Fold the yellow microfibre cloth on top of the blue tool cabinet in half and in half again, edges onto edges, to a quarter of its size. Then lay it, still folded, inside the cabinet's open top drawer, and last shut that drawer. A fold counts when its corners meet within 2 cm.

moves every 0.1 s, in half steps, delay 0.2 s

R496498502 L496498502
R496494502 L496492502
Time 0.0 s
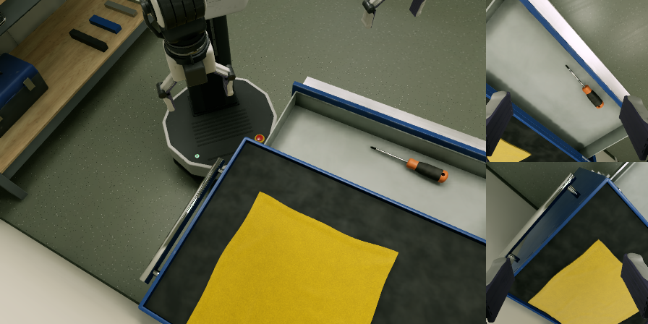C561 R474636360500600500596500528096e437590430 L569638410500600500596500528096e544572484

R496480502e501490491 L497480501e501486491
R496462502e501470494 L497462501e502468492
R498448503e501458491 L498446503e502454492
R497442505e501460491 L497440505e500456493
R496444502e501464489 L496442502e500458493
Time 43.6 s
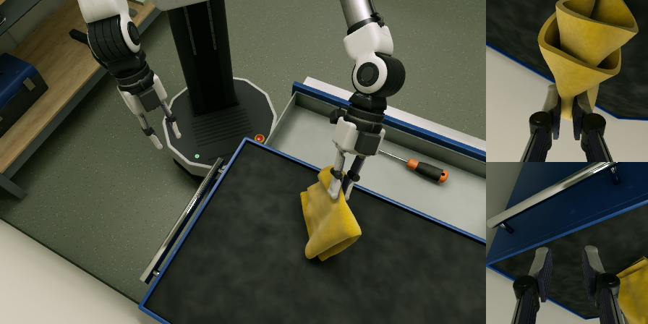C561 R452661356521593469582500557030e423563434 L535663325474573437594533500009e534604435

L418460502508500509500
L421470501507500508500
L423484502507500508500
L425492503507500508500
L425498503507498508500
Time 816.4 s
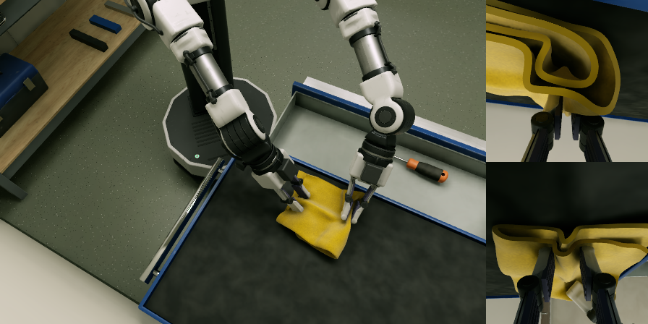C561 R521692333553580471548500588022e452620411 L547690322469572438593508463007e542629430

R495500504500500500492
R497500505500500500492
R498498503500500500490
R498498503500498500495
R495498504500498500493
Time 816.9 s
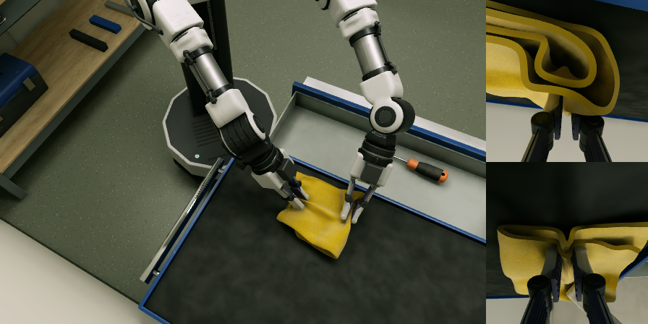C561 R521693333553580471548500588014e452620411 L547690323469572438593508463007e542629430

R495500504500500500493
R495498504498500499495
hold
hold
hold
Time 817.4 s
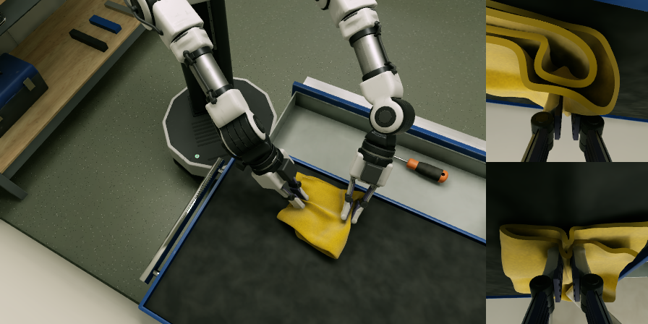C561 R521692333553580471547500588008e452620411 L547690323469572438592508463007e542629430

hold
hold
R493500505
hold
R493498505
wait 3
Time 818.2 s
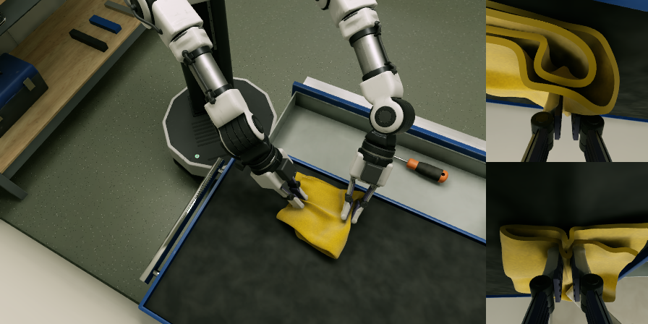C561 R521693333553580471547500588008e452619411 L547690323469572438592508463007e542629430

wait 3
R497492505
R498484503
R498476503
R498470503
R498468503
R498468503
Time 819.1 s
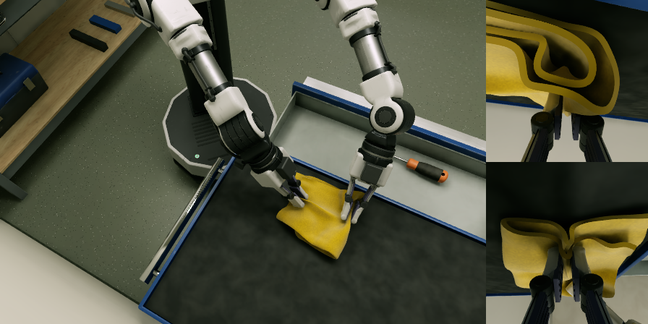C561 R521690333553580471547501588008e452618411 L547690322469572438592508463007e542629430

R499474502
R498482503501500498500
R498490503
hold
hold
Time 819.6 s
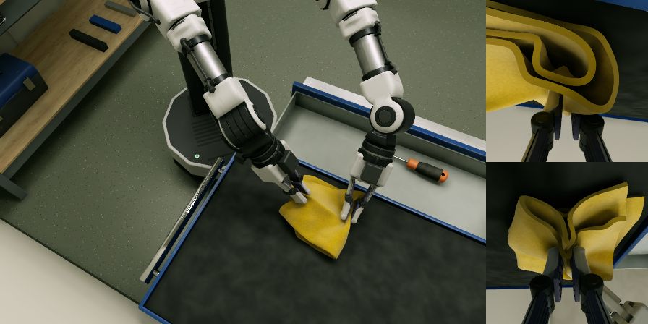C561 R522684332553580471547500588008e452616412 L547690323469572438592508463007e542629430

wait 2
R495488504 L497486505500498500500
R498478503 L497472505499498502500
R498468503 L499456506497498501500
R498462503 L498450508497498501500
R501458503498500499500 L499444506497498501500
